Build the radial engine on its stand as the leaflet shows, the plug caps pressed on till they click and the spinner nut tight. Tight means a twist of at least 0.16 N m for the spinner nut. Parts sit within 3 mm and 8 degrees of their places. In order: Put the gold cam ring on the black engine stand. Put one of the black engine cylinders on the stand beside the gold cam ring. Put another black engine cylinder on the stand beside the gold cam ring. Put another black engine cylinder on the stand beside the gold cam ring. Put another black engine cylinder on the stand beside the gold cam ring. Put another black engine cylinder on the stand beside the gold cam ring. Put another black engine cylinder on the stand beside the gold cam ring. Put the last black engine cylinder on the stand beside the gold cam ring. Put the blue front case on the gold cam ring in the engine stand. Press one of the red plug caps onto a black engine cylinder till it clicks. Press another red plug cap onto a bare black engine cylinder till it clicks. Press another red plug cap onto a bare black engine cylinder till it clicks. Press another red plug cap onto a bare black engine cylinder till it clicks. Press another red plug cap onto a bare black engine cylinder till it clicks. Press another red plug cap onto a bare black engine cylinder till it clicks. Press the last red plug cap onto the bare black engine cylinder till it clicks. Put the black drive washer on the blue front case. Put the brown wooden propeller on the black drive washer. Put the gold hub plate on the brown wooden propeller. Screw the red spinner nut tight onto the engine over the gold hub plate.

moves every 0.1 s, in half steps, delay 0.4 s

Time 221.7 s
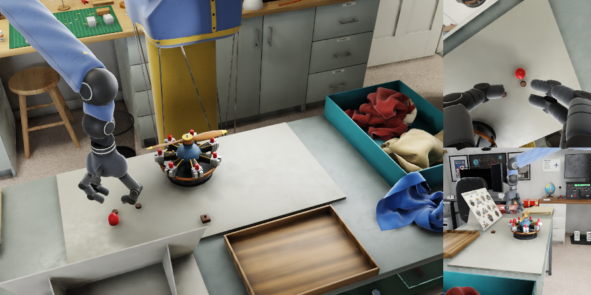C538 R419733482498600502402497520044t500466659i515532660m485532660e353605556

R501500502500500500500
hold
hold
hold
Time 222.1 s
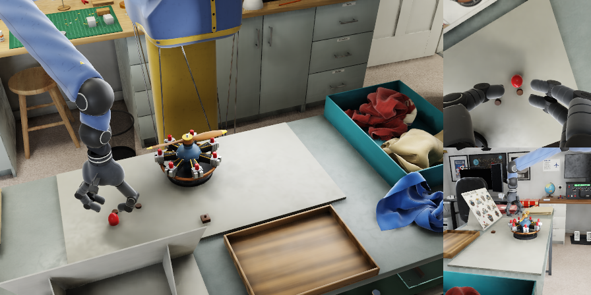C538 R419737481497600500402497518044t500466659i515532660m485532660e353606556

R501510504
R500526506
R502542507
R503548505
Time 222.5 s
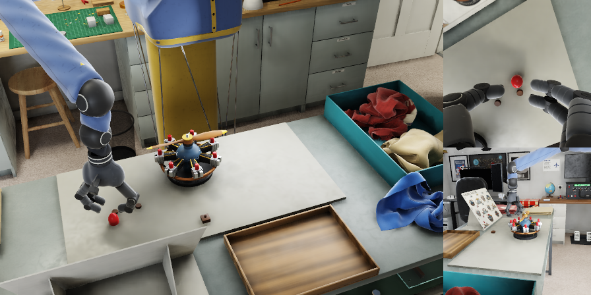C538 R419737481497600500402497518044t500466659i515532660m485532660e353606556

R501540502
R502524501
R501510502
R499502504
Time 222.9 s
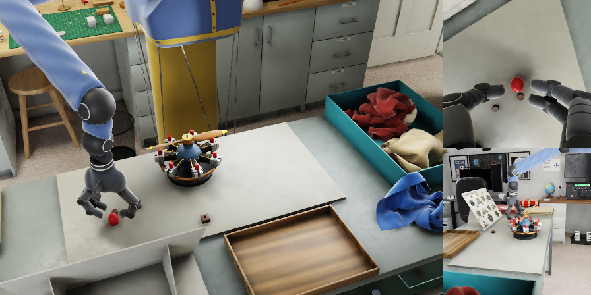C538 R419746482497600501402497518044t500466659i515532660m485532660e355611555

hold
hold
Rt500501500i500496500m500496500
Rt500509500i500488500m500488500
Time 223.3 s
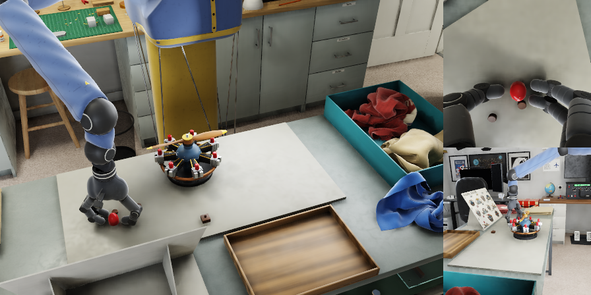C538 R419750482497600500402497518044t500466659i515532660m485532660e355613554

Rt500514500i500488500
Ri500488500m500488500
Rt500508500i500495500m500495500
Rt500495499i500499499m500501500
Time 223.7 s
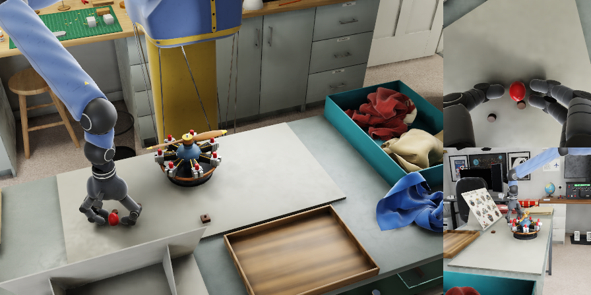C538 R419750482497600500402497518037t500469659i515528660m485528660e355613554

R501498502t500500497i500495497m500497498
Rt500507494i500491495m500491495
Rt500511494i500490495m500490495
Rt500507496i500494497m500494497
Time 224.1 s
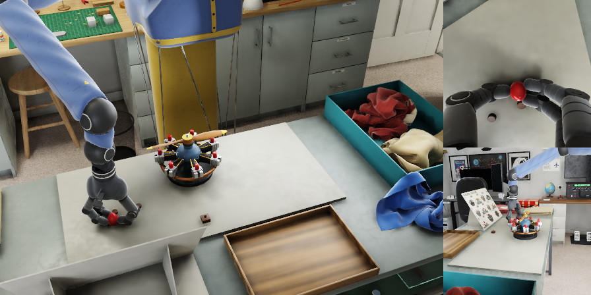C538 R419750482497600500402497518021t500477660i515521661m485520661e355613554

Rt500509497i500491497m500491497
Ri500490497
Rt500510496i500490496m500490496
Rt500511495i500489495m500490495
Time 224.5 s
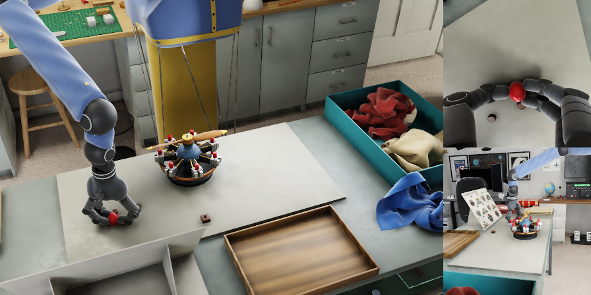C538 R419750482497600500402497518019t500477657i515519659m485518659e355614554

R501494502
R503488503t500512495m500489495
R501482504i500488495
R501476504
R504458507500496500500i500488494m500488494e501478502
R513438514500492500500t500513494
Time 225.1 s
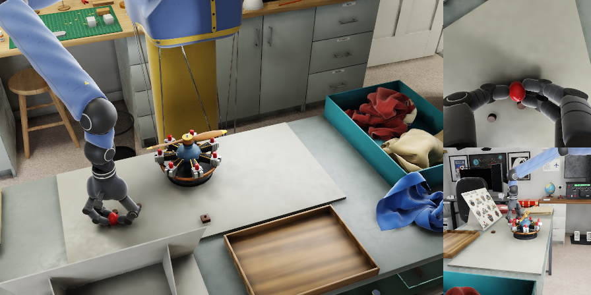C538 R419750482497600500402497518019t500477657i515518660m485518660e355613554

R532416534499478502500i500487493m500487493
R553406558501460502500t500514494i500486493
R570416577501446502500
R578434585501440504500
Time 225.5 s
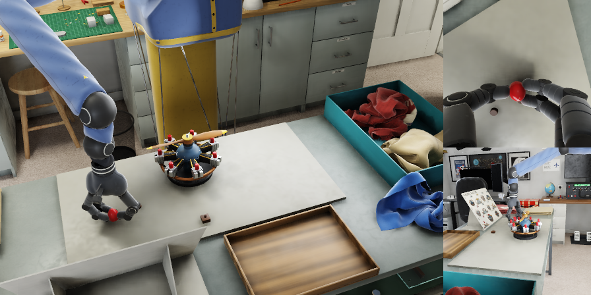C538 R420743483498600500401498516019t500477658i515518661m485518660e353608556

R582450588501434504500e533456494
R584458589501432502500e537458493
R583458591501432502500
R581456592501432502500
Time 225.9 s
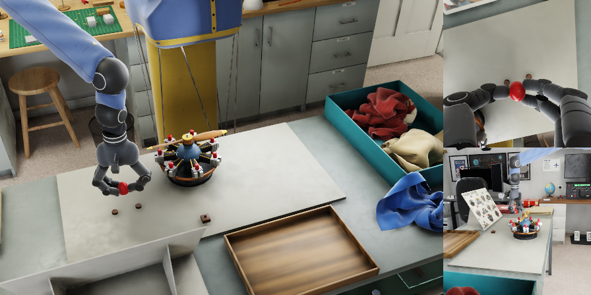C538 R432725496496600498401496484019t500477658i515518661m485518660e354596558

R583456593501432502500
R581458590499434502500e547462494
R574468580499442502500e547466494
R561478564499452502500e541478493
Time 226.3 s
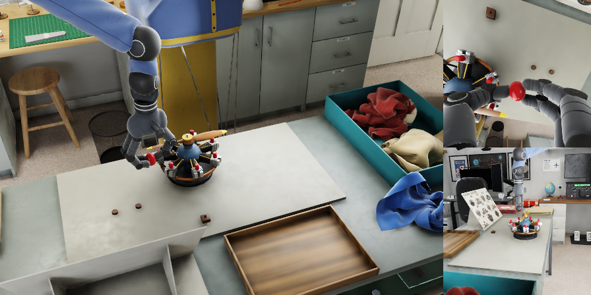C538 R449716515495600495422493438019t500477658i515518661m485518660e361586557

R544494543502468501500e527492493
R527506524502482499500
R511508511
R503504505500498500500
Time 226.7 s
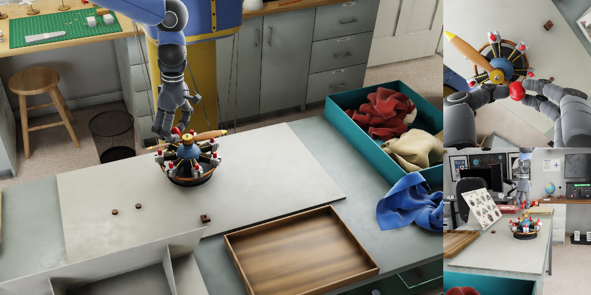C538 R466708533496600491459491409019t500477658i515518661m485518660e372578556

hold
R503498503
hold
R501498502
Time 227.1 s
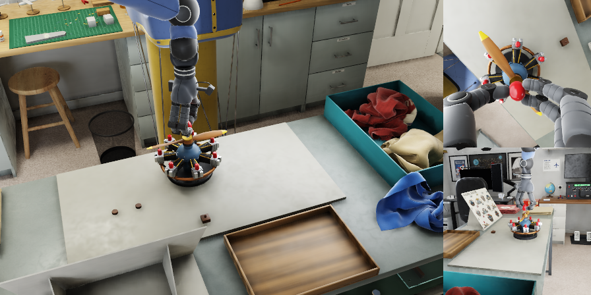C538 R470709537498600492470491405019t500477658i515518661m485518660e375578555

hold
hold
R502502501
R502508501i500486492m500486492
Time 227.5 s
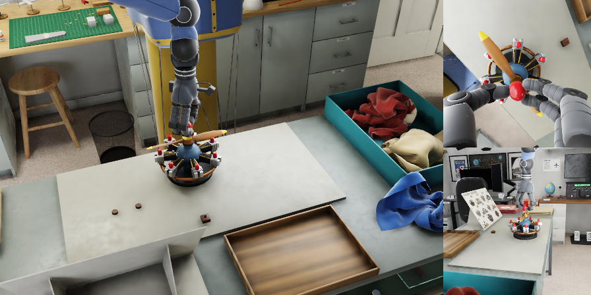C538 R470710537497600492470491405019t500477658i515518661m485518660e375579555

R500510500
R500506500
R501504502
R501506504
R501508504
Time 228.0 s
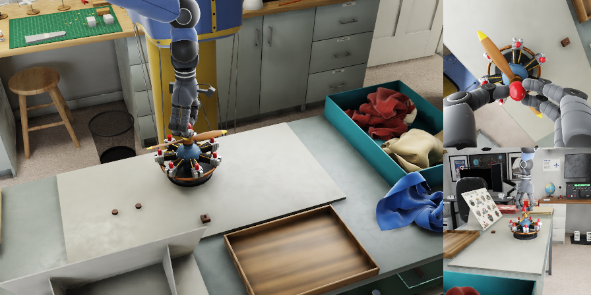C538 R470711537497600492470491405019t500477658i515518661m485518660e375580554

R501506502
R503504503
Rt500513495i500486492
hold
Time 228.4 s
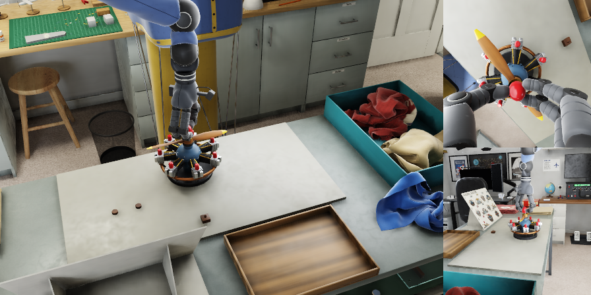C538 R470713537497600491470491405019t500477658i515518661m485518660e375581554

hold
R504500501500540500500
R504500501500580500500
R504500501500594500500e513518491
R504500501500598500500
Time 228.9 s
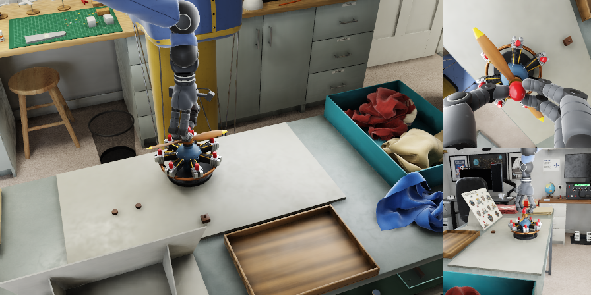C538 R470714537498600491470491405019t500477658i515518661m485518660e375581554

R504500501500598500500
R502500501500598500500e504522493
R502500501500598500500
R502500501499600502500
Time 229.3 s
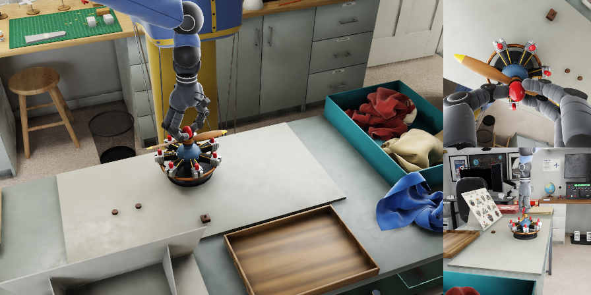C538 R470714537493600495418491444019t500477658i515518660m485517660e378584552

R502498501499600502500e491522495
R502498501500598500500
R502500501500600500500
R500500500500600500500e482528499
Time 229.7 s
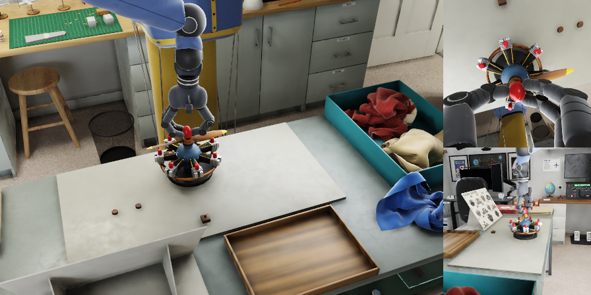C538 R470714537491600501402491515019t500477658i515518660m485517660e377589551

R499498502500600500500
R499498502500598500500
R499500502500596500500e474526503
R501500502499596502500
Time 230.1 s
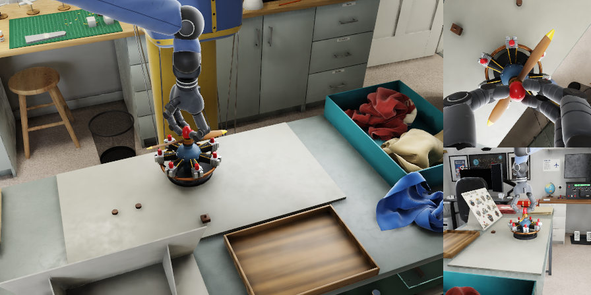C538 R470714536495600507438491578019t500477658i515518660m485518660e374594551

R501500502500596500500
R501500502500594500500e472526505
R499500504500594500500
R501500504500594500500
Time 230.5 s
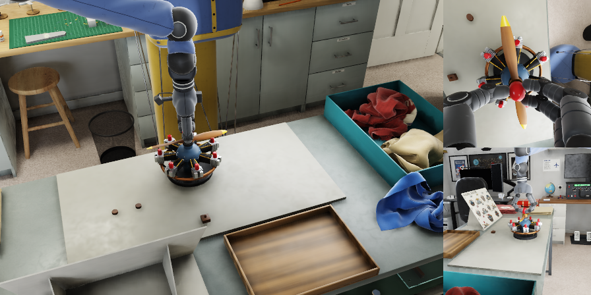C538 R470714536500600509507491599019t500477658i515518660m485517660e368599551

R501500504500594500500e478520504
R501500504500594500500
R501500504500592500500
R501500504501592498500e486516505
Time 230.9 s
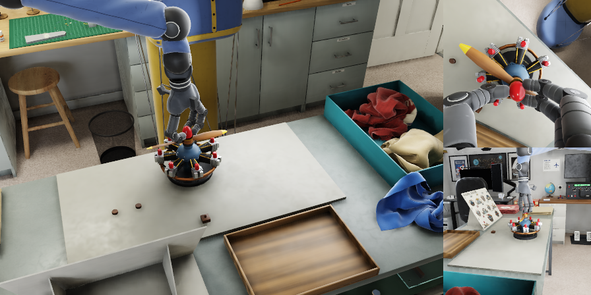C538 R470714536506600506571492570019t500477658i515518660m485517660e363604552

R501500504501592498500
R503500505500590500500
R503500505500590500500e501510498
R503500505500590500500
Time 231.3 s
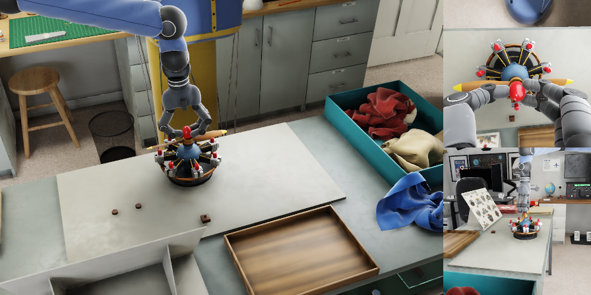C538 R470714537509600501599491507019t500477658i515518660m485517660e360606553

R503500505500590500500t500513495i500486491m500486491
R503502505500588500500e510512494
R503502505500586500500e516482496
R503500505500558500500e513468499
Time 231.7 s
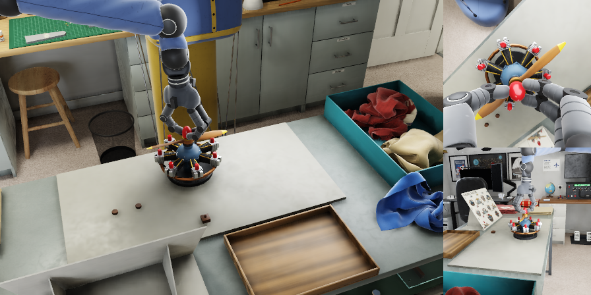C538 R470714537507600495582491443019t500477658i515518660m485517660e361608553

R503500505500522500500
hold
hold
R505500503t500508497i500491495m500491495e500496500
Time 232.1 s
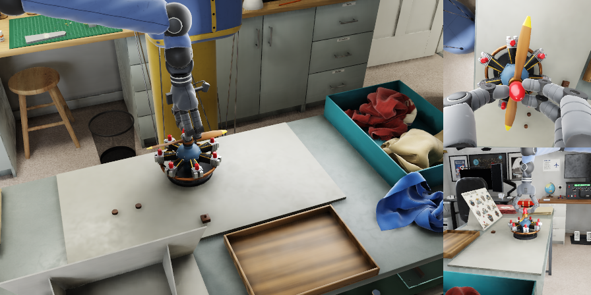C538 R470714537503600492537491407019t500477658i515518660m485517660e364604552

R505500503500494500500t500501499i500498499m500498499e501480502
R505500505498466499500t500499500i500501500m500501500e498474506
R505498505498436499500t500498500i500503500m500503500
R501498502500422500500t500497500i500504500m500504500e488494507
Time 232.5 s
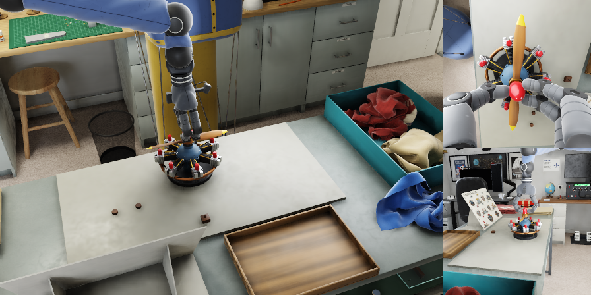C538 R470714537503600492535492407019t500476658i515518660m485517660e364603552

R499498502500416500500t500497500
R499496502500412500500
R501494502500410500500t500500501i500502500m500502500e493492504
R501496504500410500500t500502500i500502500m500502500
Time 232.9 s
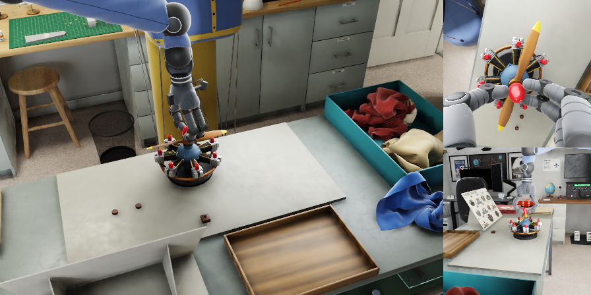C538 R470715537506600494569491428025t500474658i515520660m485521660e363599553

R501496502500408500500t500502500e499490502
R501498502500410500500
R501496502500410500500t500501500e506488500
R501498502500408500500
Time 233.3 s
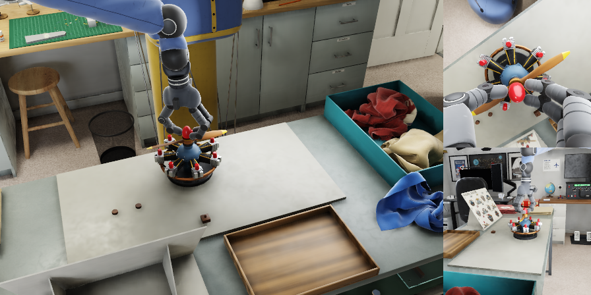C538 R470714537509600499599491489028t500473659i515523660m485523660e362597554

R501496502500408500500e519484497
R501496502500410500500t500501500
R503496503500412500500e524480496
R501498502498412499500t500502500e522490496
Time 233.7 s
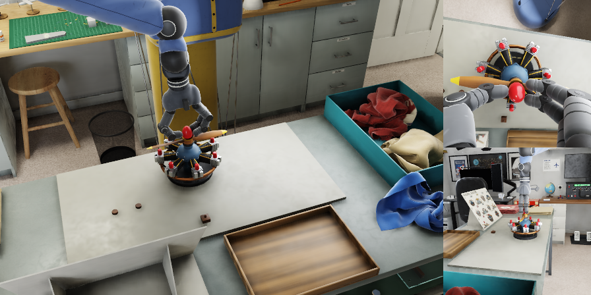C538 R470714537507600505583491555028t500474659i515524660m485524660e364594554

R501498502498412499500
R501498502499410502500
R503496503499406502500
R503496503500404500500
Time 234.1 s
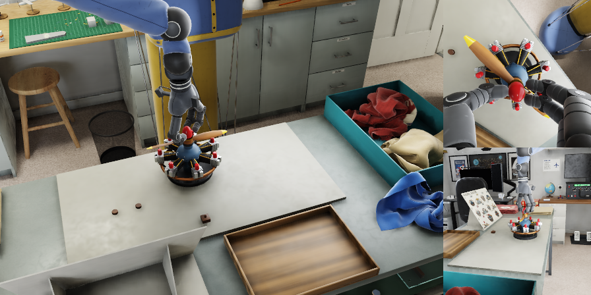C538 R470714537503600509529491595028t500474659i515524660m485524660e369590553

R501498504500402500500e527476499
R501496504498400499500
R501496504498400499500
R501498502499402502500e522474502
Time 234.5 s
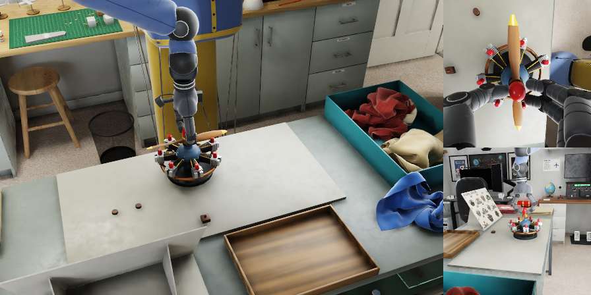C538 R470714536496600508459491591027t500475659i515524660m485524660e375586552

R501498502499402502500
R501498502500402500500t500500499e517476505
R501498502500400500500
R501496504498400499500
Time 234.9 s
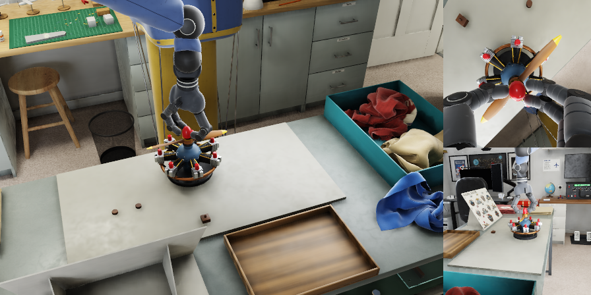C538 R470714536492600503408491537027t500475659i515524660m485524660e381580553

R501496504498404499500e498484508
R499496502500406500500
R501498502500406500500t500500501e492486508
R501498502500406500500
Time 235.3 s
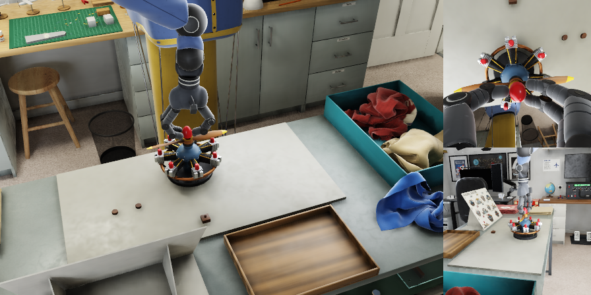C538 R471714537492600497408491463027t500475658i515524660m485524660e384574554

R501496502501414498500t500505500i500495500m500495500e487488509
R501496504500450500500t500505500
R499496504500484500500t500499500i500495500m500495500
Ri500495500m500501500
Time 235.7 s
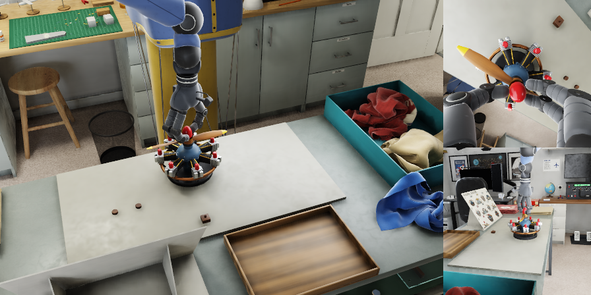C538 R471714537496600492456491411027t500475659i515524660m485524660e383570556

Rt500503497i500497498m500497498
Rt500511495i500494497m500493497
R503496503500510500500m500493497
R503496503500546500500t500508497i500495497m500495498
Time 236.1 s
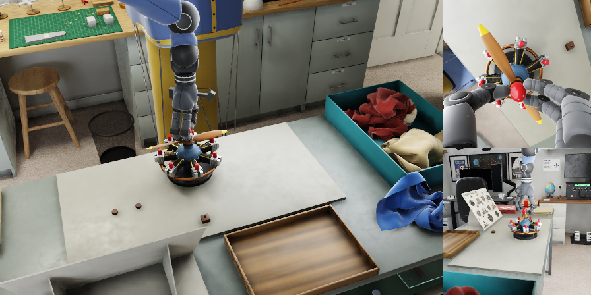C538 R470714537498600492477491403022t500475659i515519661m485521660e382568557

R502496501500580500500t500509496i500493496m500493497
R502496501500592500500t500510495i500492496m500491496e507520489
R501498502500594500500t500512494i500491495m500490496
R501498502500596500500t500514492i500489494m500489494
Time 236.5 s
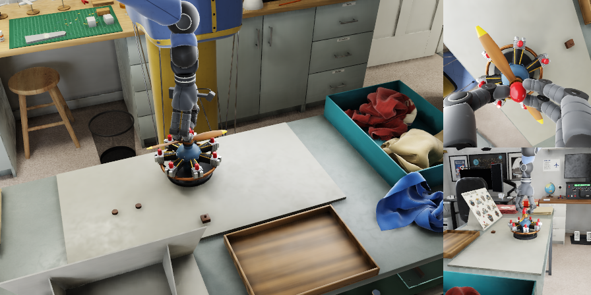C538 R470714537497600492462492408020t500478658i515519660m485520660e383569557

R499498502499598502500m500488494e499526489
R499498502499600502500
R499498502500600500500e488528492
R499496504500598500500
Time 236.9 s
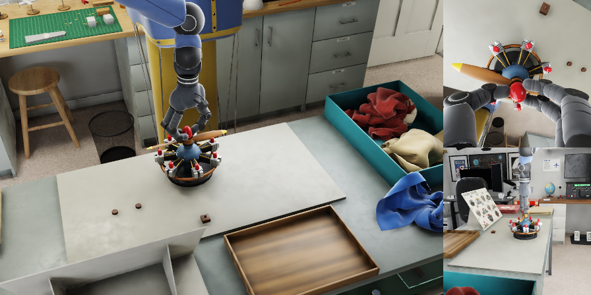C538 R471714537493600496411492456019t500478658i515519660m485520660e383574555

R499496504500598500500
R501498504500600500500e476530496
R501496504498598499500
R501496504498596499500
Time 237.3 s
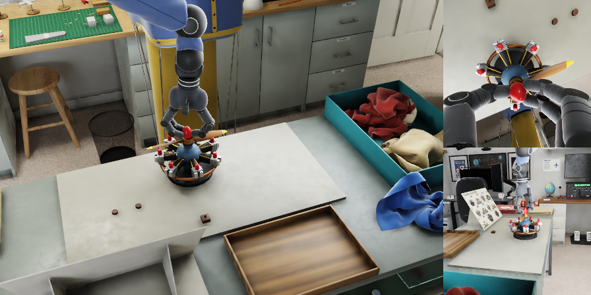C538 R470715536491600503405491530019t500478658i515519660m485519660e382579553

R500496506500596500500e471530499
R500496506500596500500
R500496506500596500500
R500496506500594500500e466528503
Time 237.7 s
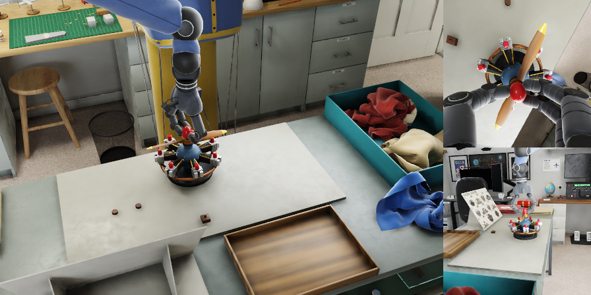C538 R470715536496600507451491587019t500478658i515519660m485519660e376585552

R500496506500596500500
R500496506500594500500
R500496506500594500500e476524504
R502496507500592500500
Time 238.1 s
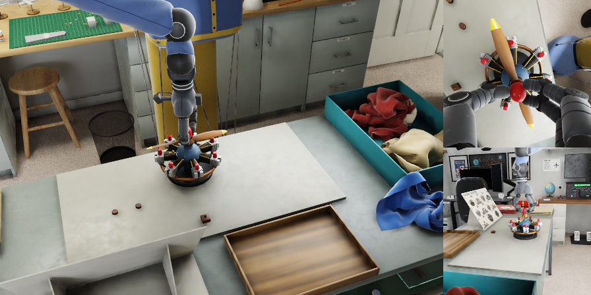C538 R469715536502600509522491597019t500478658i515519660m485519660e369591553

R502496507500590500500
R503496505500592500500e485518502
R503496505499592502500
R505496505499590502500
